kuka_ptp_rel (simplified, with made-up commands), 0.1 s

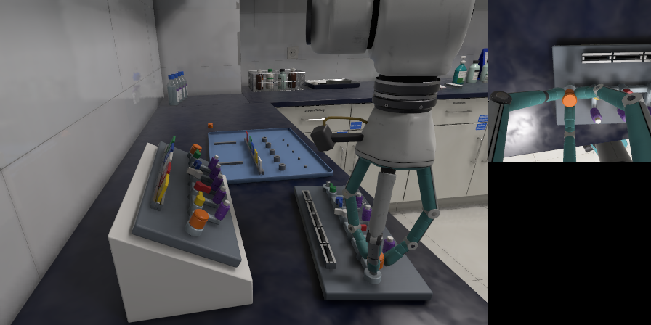R joints 86 21 -105 70 -87 75 17, 588 -42 55, -3 -1 -100, -86 -51 3, 14, tips 0 -14 198, 11 7 199, -11 7 199. Torso joints 441. Base. Camera 883 165 326, -41 -83 -38, -89 45 -2

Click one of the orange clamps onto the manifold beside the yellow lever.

PTP_REL {A1 -0.12, A2 -0.02, A3 -0.03, A4 -0.08, A5 -0.06, A6 -0.11, A7 -0.04}
GRIP(0.6)
